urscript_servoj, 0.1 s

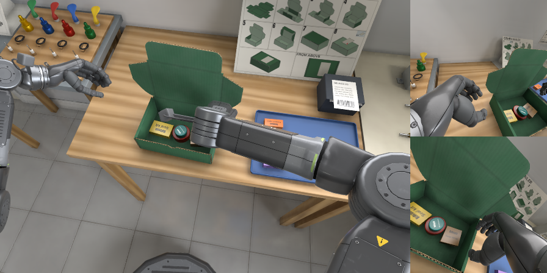R joints 104 35 -111 101 56 -68 90, 559 -153 913, 0 0 -100, 97 -22 0, 47, tips 15 16 125, 21 78 125, 4 78 125, -13 78 121, -27 80 109. L joints 59 22 -17 61 71 -75 11, 651 168 969, -14 -71 -69, -98 20 0, 30, tips 15 -24 124, 21 -69 125, 4 -69 125, -12 -70 122, -27 -71 109. Torso joints 272. Base. Camera 213 -151 1528, 46 3 -89, 4 -100 -1
servoj([1.8081, 0.6112, -1.9443, 1.7588, 0.9861, -1.1920, 1.5656]) # right
rq_move(129) # right
set_thumb([0.015, 0.016, 0.125]) # right
set_index([0.021, 0.078, 0.125]) # right
set_middle([0.004, 0.078, 0.125]) # right
set_ring([-0.013, 0.078, 0.121]) # right
set_little([-0.027, 0.080, 0.109]) # right
servoj([1.0292, 0.3862, -0.2887, 1.0666, 1.2423, -1.3091, 0.1929]) # left
rq_move(176) # left
set_thumb([0.015, -0.024, 0.124]) # left
set_index([0.021, -0.069, 0.125]) # left
set_middle([0.004, -0.069, 0.125]) # left
set_ring([-0.012, -0.070, 0.122]) # left
set_little([-0.027, -0.071, 0.109]) # left
set_torso([0.272])
set_base([0.000, 0.000, 0.0000])

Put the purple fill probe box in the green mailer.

servoj([1.8539, 0.7613, -1.9861, 1.8528, 0.9770, -1.1256, 1.4792]) # right
set_thumb([0.015, 0.015, 0.125]) # right
set_ring([-0.013, 0.078, 0.122]) # right
servoj([1.0337, 0.3880, -0.2885, 1.0741, 1.2416, -1.3137, 0.2010]) # left
set_index([0.021, -0.070, 0.125]) # left
set_middle([0.005, -0.069, 0.125]) # left
set_little([-0.027, -0.072, 0.109]) # left
set_torso([0.268])
